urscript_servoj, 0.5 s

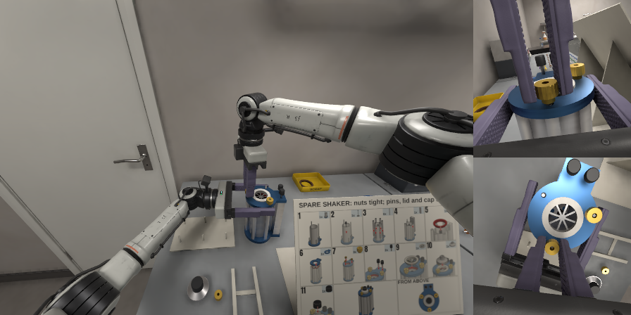R joints 105 10 -99 61 -74 92 -50, 555 -59 200, 0 0 -100, -99 -17 0, 20. L joints 48 6 -39 54 -60 66 -88, 552 -122 164, -4 -100 0, -100 4 0, 100. Torso joints 402. Base. Camera 160 -4 538, 88 -4 -48, -4 -100 0
servoj([1.8334, 0.1736, -1.7285, 1.0593, -1.2887, 1.6041, -0.8690]) # right
rq_move(214) # right
servoj([0.8346, 0.1057, -0.6824, 0.9480, -1.0430, 1.1466, -1.5278]) # left
rq_move(55) # left
set_torso([0.402])
set_base([0.000, 0.000, 0.0000])

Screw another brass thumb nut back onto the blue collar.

servoj([1.8852, 0.1617, -1.8298, 1.0588, -1.1979, 1.5493, 0.2108]) # right
rq_move(234) # right
servoj([0.8350, 0.1067, -0.6828, 0.9515, -1.0436, 1.1443, -1.5197]) # left
rq_move(75) # left
set_torso([0.400])
set_base([0.000, 0.000, -0.0004])
